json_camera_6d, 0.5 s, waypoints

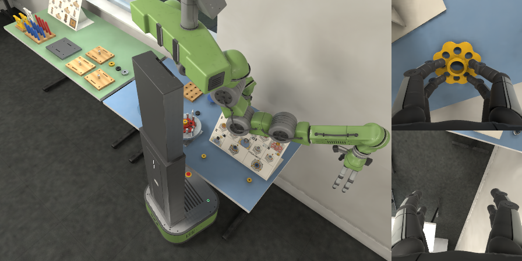R 604 176 1212, -4 63 78, 44 -69 57, 126, tips 18 -74 147, 18 74 147, -18 74 147, -18 -74 147. L 300 -116 1931, -4 63 78, -38 -73 57, 43, tips 19 30 147, 18 -30 147, -18 -30 146, -18 29 147. Base. Camera 1462, 4 -62 -78
{"right": {"position": [0.604, 0.176, 1.212], "rotation": [-0.898, -0.363, 0.249, 0.439, -0.691, 0.575], "gripper": 0.126, "thumb": [0.018, -0.074, 0.147], "index": [0.018, 0.074, 0.147], "middle": [-0.018, 0.074, 0.147], "ring": [-0.018, -0.074, 0.147]}, "left": {"position": [0.300, -0.116, 1.931], "rotation": [-0.923, 0.274, -0.271, -0.383, -0.730, 0.566], "gripper": 0.043, "thumb": [0.019, 0.030, 0.147], "index": [0.018, -0.030, 0.147], "middle": [-0.018, -0.030, 0.146], "ring": [-0.018, 0.029, 0.147]}, "base": [0.000, 0.000, 0.000]}

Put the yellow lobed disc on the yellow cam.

{"right": {"position": [0.604, 0.176, 1.212], "rotation": [-0.898, -0.363, 0.249, 0.439, -0.691, 0.574], "gripper": 0.126, "thumb": [0.018, -0.074, 0.147], "index": [0.018, 0.074, 0.147], "middle": [-0.018, 0.074, 0.147], "ring": [-0.018, -0.074, 0.147]}, "left": {"position": [0.300, -0.104, 1.946], "rotation": [-0.923, 0.275, -0.269, -0.383, -0.730, 0.566], "gripper": 0.043, "thumb": [0.019, 0.030, 0.147], "index": [0.018, -0.030, 0.147], "middle": [-0.018, -0.030, 0.147], "ring": [-0.018, 0.030, 0.147]}, "base": [0.000, 0.000, 0.000]}
